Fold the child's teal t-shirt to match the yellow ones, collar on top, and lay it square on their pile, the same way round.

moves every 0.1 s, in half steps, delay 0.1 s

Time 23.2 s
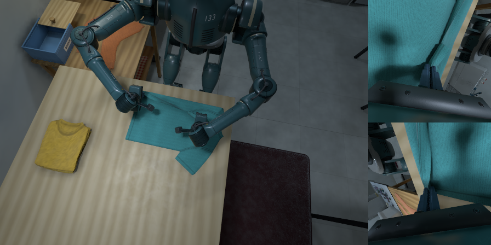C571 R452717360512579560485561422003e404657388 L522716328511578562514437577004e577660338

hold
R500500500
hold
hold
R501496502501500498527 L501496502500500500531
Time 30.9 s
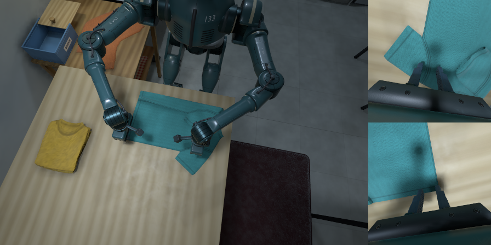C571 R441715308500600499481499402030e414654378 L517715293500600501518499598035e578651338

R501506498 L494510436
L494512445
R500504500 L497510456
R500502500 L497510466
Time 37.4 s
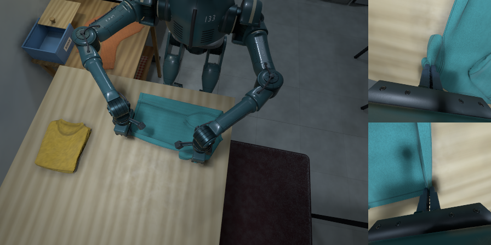C571 R441716311498599485481485403004e407654384 L518710284497599486518514597003e577649338

R504490518484500504500 L510474540485500502500
R504490518482500504500 L510478542484500504500
R504492518482500504500 L509478544484500504500
R504494518482500504500 L511482544484500504500
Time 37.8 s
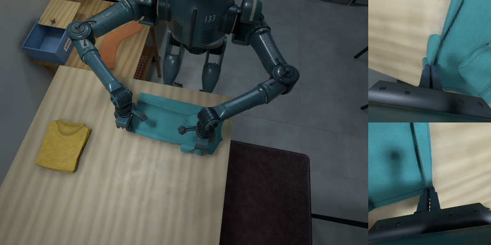C571 R442713315495596472482471406004e401652390 L520704294494596473517527595003e591644341

R504496518482500504500 L511488544483500502500
R503498519483500502500 L511496546483500502500
R503502519482500504500 L509504546482500504500
R505504520484500504500 L510510548484500504500
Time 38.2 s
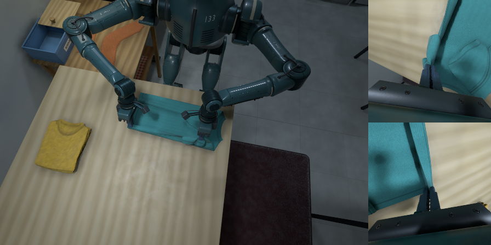C571 R443713318494592461482461410004e398652394 L522702302493593463516538591003e597642343

R505506520484500504500 L511516546485500502500
R504506518483500502500 L511520544483500502500
R504508518483500502500 L510524542483500502500
R502506515484500504500 L509524537485500502500
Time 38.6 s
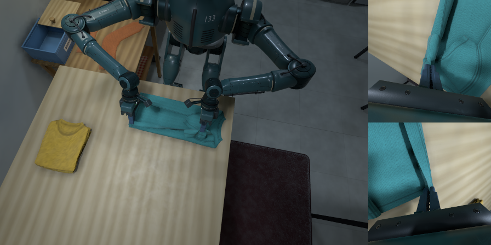C571 R444714323491586450483450415004e395654399 L524706311491587452515549586003e602643345

R503508513486500505500 L508526533487500503500
R503510511487500503500 L507530529489500503500e504512501
R504512509489500501500e494508507 L506530524489500503500
R502510507491500502500 L505528520489500501500
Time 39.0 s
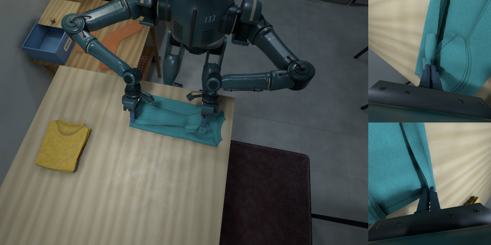C571 R444716325489581442485441421004e393656402 L525712318489582444514557581003e604646345

R501504504491500502500 L504524516494500500500
R500506506 L501520511496500501500
R501504504496500499500 L500514506496500501500
L501508504
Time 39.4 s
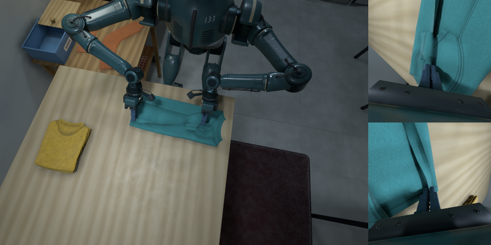C571 R445717327489578438485437424004e392657403 L526716321488579440514561578003e604649345

R500502500
R500502500499500502500
hold
hold
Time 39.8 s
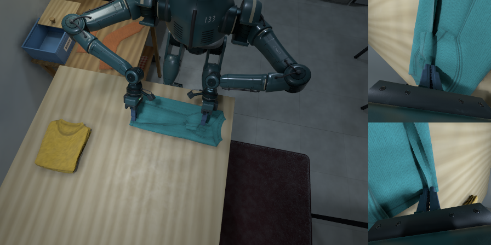C571 R445717327489577437485436424004e392658403 L526717321488578439514562577003e604650345

R499496496500500500528 L499496496500500500529
R498490491 L498490491
R499486489 L499486489
R498488491 L498486491
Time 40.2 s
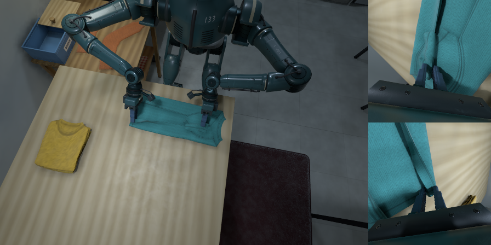C571 R445716326489577437485436424024e392657403 L526715320488578439514562577021e604649345

R499490496 L499488496
R500492500 L500492500
R501494502 L503494505
R499496502502500499500 L502494507
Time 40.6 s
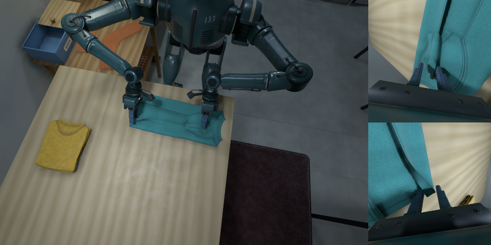C571 R445714325489577437485436424032e392656403 L526713320488578439514562577032e604648345

R499494504 L501492511502500499500
R501492504504500499500 L502486515504500499500
R502490507506500500500 L502482517506500500500
R502488509507500498500 L502480515509500498500
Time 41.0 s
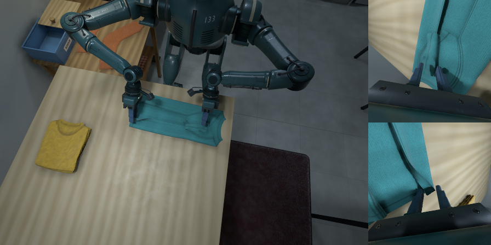C571 R445712326489579440485439422032e392655403 L526710323488580441514560579032e605646346

R501486511509500498500 L503480511513500497500
R503484513509500498500 L501480502518500496500
R503484513511500499500 L495484486524500494500
R503484513513500497500 L489488472533500492500
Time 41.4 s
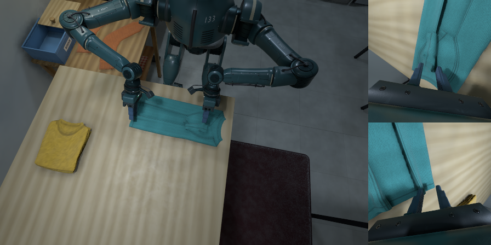C571 R445710328490582444484443419032e392653404 L527707324490586450515551584032e606644347

R503484513518500496500 L483490462537500493500
R505486514522500495500 L482492458536500495500e466490487
R505486514526500494500 L483498461530500495500
R507484512528500495500 L485500463522500495500
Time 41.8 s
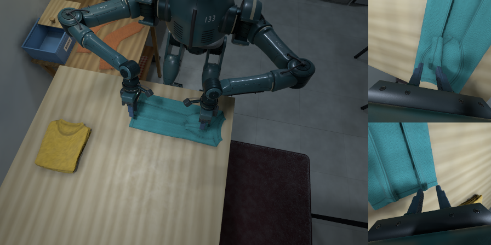C571 R446706331493590456483456412032e392650403 L523705316495596473517527595032e601641345

R511486513530500495500 L486504465518500496500
R513486514531500494500 L486506465518500496500
R513486514529500493500 L488510466518500496500
R513486512526500494500 L488510466515500498500
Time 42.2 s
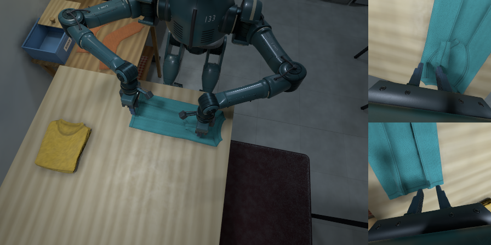C571 R448703334497597476481476405032e395647399 L521706309498599487518513598032e594643342

R513488512524500496500 L490510468513500497500
R512490509522500495500 L491512473511500497500
R509492506518500496500 L491510479509500498500
R507496506513500497500 L494510484506500500500
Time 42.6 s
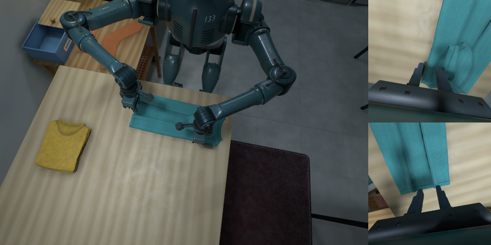C571 R450701336500600493481493402032e399646394 L518708303499600497518503598032e586645340

R505498505509500498500 L497506489504500499500
R501498502506500500500 L498504493
R500500500 L499502496
hold
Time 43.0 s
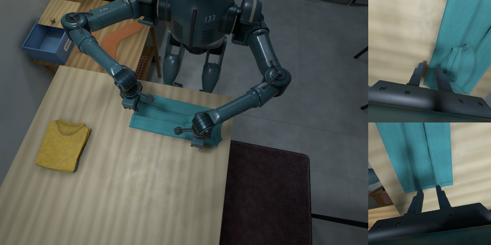C571 R451700336501600499481499402032e400646392 L518709301500600500518500598032e583647339

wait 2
L500502500
R502500501 L499504502
R504500501500498500500 L499510502502498501500
R506498502 L499514504
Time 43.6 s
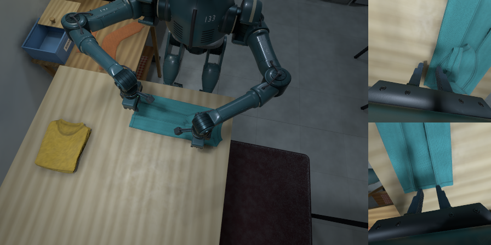C571 R451701336501600499481499402032e400646392 L518710301500600500518500598032e583647339

R506498502500496500500 L497518503
R508500502500494500500 L497520505
R510500503500494500500 L496520509
R514500504500494500500 L497520512
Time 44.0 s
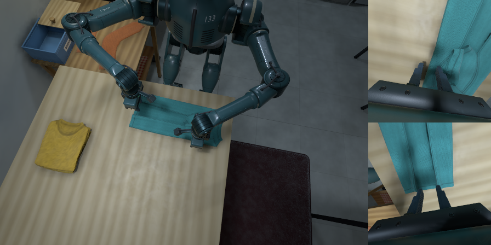C571 R453700337501600499484499401032e401646392 L517713301500600501517499599032e582649339

R515500504500492500500e505492495 L500518516
R515500504500490500500 L501514521
R517498505500488500500 L502508523
R519498505500488500500 L504502524
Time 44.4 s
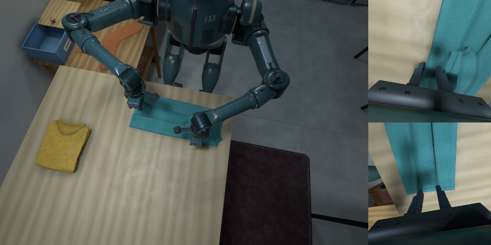C571 R456700338501600499490499401032e402645391 L517717305500600501517499599032e584650339

R521498506500488500500 L506500524
R521498506500486500500 L507498527
R523498506500486500500 L507498529
R525500507500486500500 L505498528
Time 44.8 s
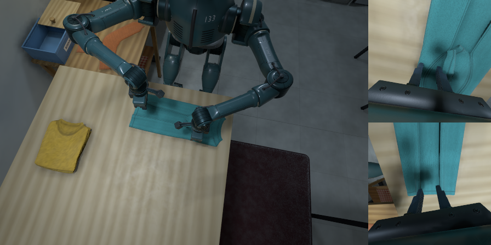C571 R460700339501600499499499400032e403644389 L518717310500600500517500599032e587650339

R525500507500484500500 L505500528
R525498507500484500500 L507500529
R525498507500484500500 L508500533
R527498507500484500500 L509500536e515488506
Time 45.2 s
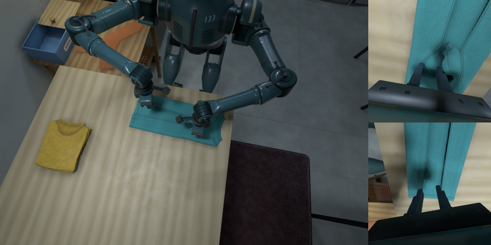C571 R465700340501600499510499401032e406644387 L519717316500600500517500599032e590649340

R525500507501484498500e513496491 L509500537
R525498507501484498500 L511498538
R525496507500486500500 L509498536
R527498507500486500500 L508500533
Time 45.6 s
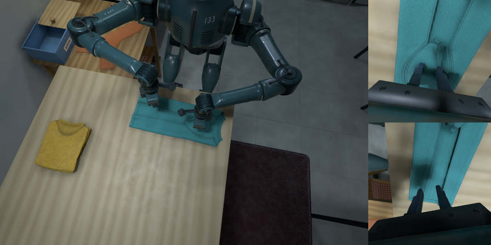C571 R471699342501600500522499402032e408644384 L521717324500600500517500599032e593647341

R527500507500484500500 L507502527
R525500507500484500500 L507500520
R525500507500484500500 L505496514500496500500
R525500507500484500500 L506492508500490500500
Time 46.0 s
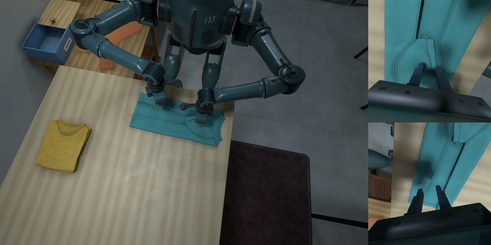C571 R476699343501600500533499405032e411643382 L523717330500600500517500599032e596647342

R525498507500484500500 L511484505502486501500
R525498507500484500500 L518478503502484499500
R525498507500486500500 L518474501501484498500
R527498507500486500500 L517476498500482500500
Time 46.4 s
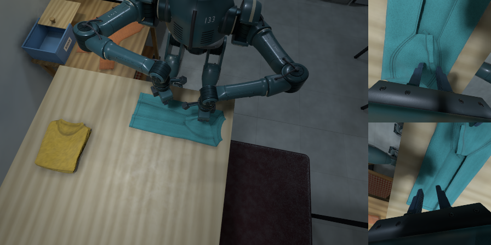C571 R483699345501600500545499411032e416643379 L526713331500600501507499600032e599645344

R527498507500484500500 L518478494500474500500
R525500507500484500500 L519480492500468500500
R523500506500486500500 L515482490500464500500
R523498506500486500500 L514484485500462500500
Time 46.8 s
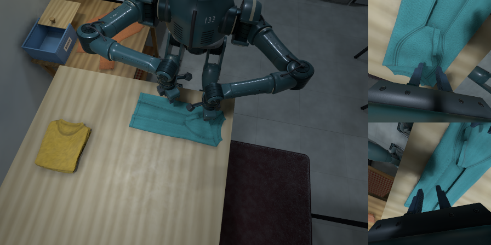C571 R487699346501600500553500415032e418643377 L529709330500600501490499600032e602644345

R524498504500486500500 L514486479500460500500
R522498504501488498500 L513486474500460500500
R517500505501490498500 L512486470500462500500
R515500504500490500500 L511486468501462498500
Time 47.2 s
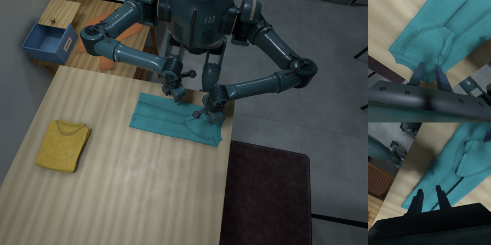C571 R492698347501600500561499421032e422643375 L532706326499600501462499593032e604643346

R515500504500490500500 L510488463501462498500
R514498504500492500500 L510490461500464500500e496490499
R512498503500494500500 L510492463500468500500
R510500503500494500500 L506492469498472499500
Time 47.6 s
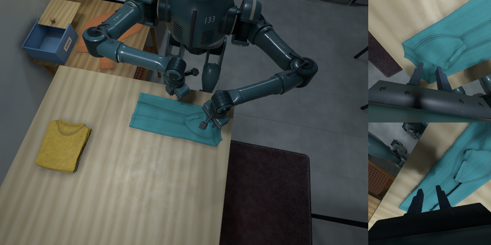C571 R495698348501600500566499425032e424643373 L534703318499600501439499579032e604641346

R508502502500496500500 L505496474498476499500
R506500502500496500500 L504496478500482500500
L502496484500488500500
L501498490500494500500
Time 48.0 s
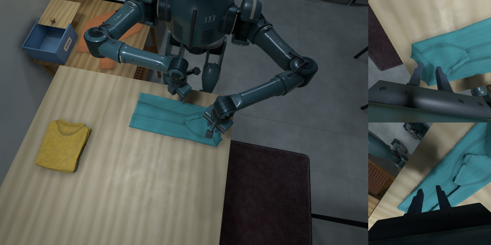C571 R497698349501600500569499428032e426643373 L535702312499600501425499566032e603641346

hold
L501500498
hold
hold
R506500500500498500503 L501500498500498500503
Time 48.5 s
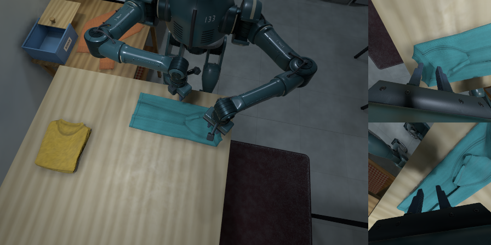C571 R497698349501600500569499428032e425643373 L535702311499600501424499565032e602641346

R511500499498494499500 L501502496500496500500
R522500495498490501500 L500502494500494500500
R531500494498486501500 L498504491500490500500
R541500492495482503500 L499506487500488500500
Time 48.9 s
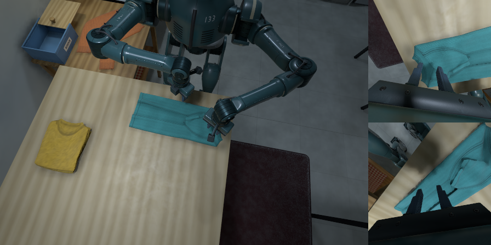C571 R502698348500600499574499433035e429642371 L535702310499600501421499561035e602641345

R548502490495478503500 L500510484500484500500
R557504488493474502500 L501512482498482499500
R563506488493470502500 L501514482498480499500
R568506487493468504500 L501514482500478500500
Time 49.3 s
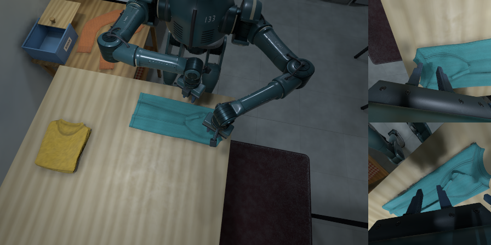C571 R511699346499600495584498445035e437642368 L535704307500600500415500552035e601642345

R568508487493468504500 L498516483500478500500
R566510486493468502500 L500516485500478500500
R562510485493468502500 L499516487500478500500
R562512483493474502500 L501518490500480500500
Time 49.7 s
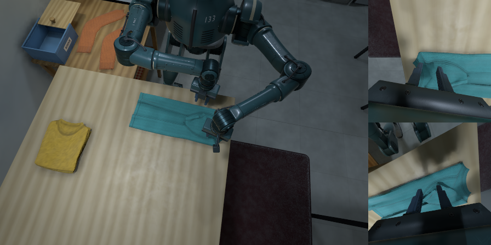C571 R526700343498600490594498466035e451643365 L535708303500600500407499538035e599643344

R564516484493480502500 L500520492498484499500
R565524482494490500500 L500520494498488499500
R563532481494496500500 L499520496500490500500
R548536484 L501522496500492500500
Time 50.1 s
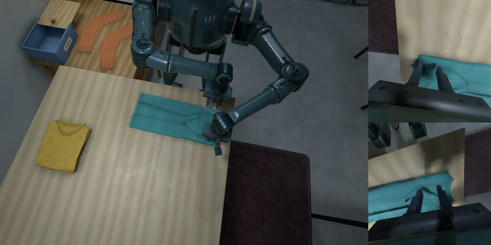C571 R539705340498599486598499478035e465645364 L535712302500600500404500527035e598645343

R532536490496500499500 L501520496500492500500
R516534494 L501516498500494500500
R509530498 L498512499500494500500
R504522499 L500508500
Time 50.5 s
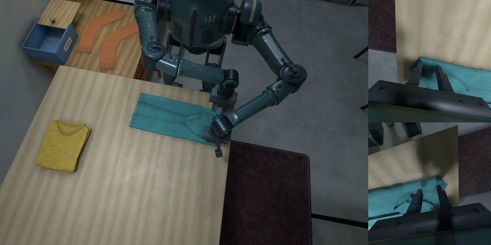C571 R545712338498599484598499478035e473649365 L536716301500600500402500522035e597647342

R500516500 L500504500
R500508500
hold
hold
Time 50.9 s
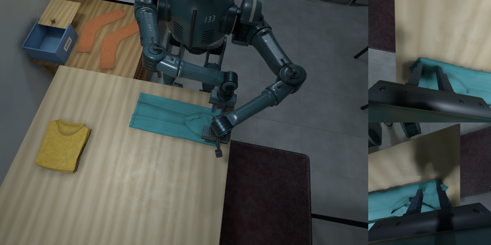C571 R545715338498599484598498478035e474651365 L535716301500600500402500521035e597647342

hold
R500504500 L501506498
R500514500499500502500 L499516496
R500522500 L497522495
R500522500 L499522498
R500516500 L500518500
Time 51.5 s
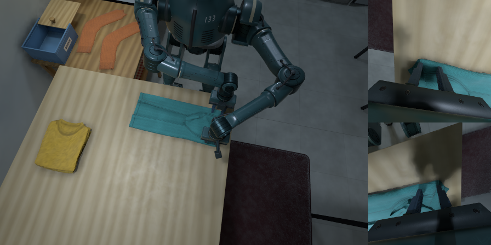C571 R546717338497599483598499478035e475652365 L535719300500600500402500521035e596649342

R500512500 L500514500
R500508500 L500510500
R500508500
hold
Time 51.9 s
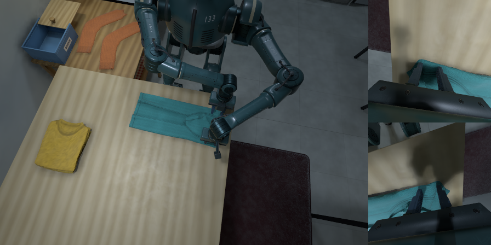C571 R545719338497599483598499478035e475653365 L535721300499600499402500521035e596650342

hold
hold
R500506500
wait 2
R500506500500500500490 L500508500500500500490
R500506500500500500490 L500508500500500500490
R498508499500500500490 L502508501502500501490
R498506499500500500490 L502508501502500499490
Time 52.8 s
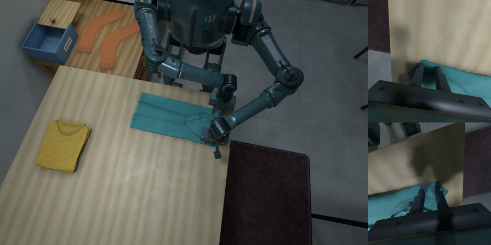C571 R546719338497599483598499478025e475653365 L535721300499600499402499521026e596650342

R498506499500500500490 L502508501501500498490
R501506498502500501492 L502508501501500498492
R501508498502500501494 L504508501500500500493
R502506501500500500500 L504510501502500501495
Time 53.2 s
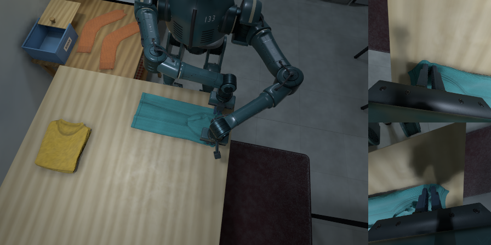C571 R545719338497599483598499478008e475653365 L535721300499600499402499521009e596650342

R500506500
L502508501501500498500
hold
R500508500500500500490
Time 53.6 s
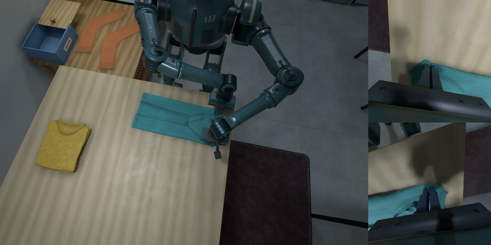C571 R545719338497599483597499478005e475653365 L535721300499600499402499521003e596650342

hold
hold
R500506500 L502510501
hold
hold
R500508500 L502508501
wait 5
L502510501
R500506500
hold
R500508500 L502508501
hold
hold
hold
hold
L502510501
hold
hold
L502508501
hold
hold
hold
R500506500 L502510501
hold
R500508500
L502508501
hold
hold
hold
hold
L502510501
hold
hold
L502508501
hold
hold
hold
L502510501
hold
hold
L502508501
hold
hold
L502510501
hold
hold
R500504500 L502506501
R500498500 L502500501
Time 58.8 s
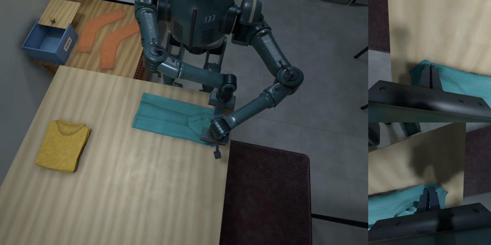C571 R545719338497598483597499478004e475653365 L535721300499600499402499521003e596650342

R502488501 L502490501
R502478501 L502480501
R500468500 L501468498
R500464500 L500462500502500501500
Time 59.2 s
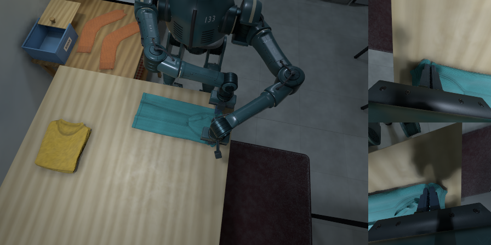C571 R546716338497598483598499478004e475652365 L535718300499600499402499521003e597649342

R500462500502500501500 L500458500
R500460500 L501458498
R498460499 L501462498
R498462499 L501462498501500498500
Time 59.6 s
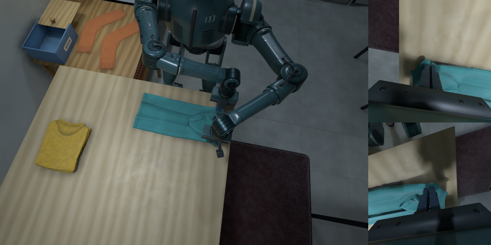C571 R545708338497599484598499478004e474648365 L535710300499600500402499521003e597646343

R500468500 L500466500
R500472500 L499472502
R500480500 L500480500
R500488500501500498500 L500488500
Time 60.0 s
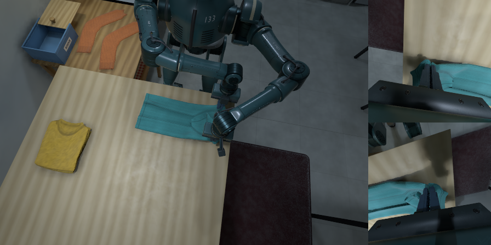C571 R545701338497599484598499478004e474644365 L535703300500600501402500521003e597643343

L500494500
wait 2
R500500500
hold
R500496500 L501496498
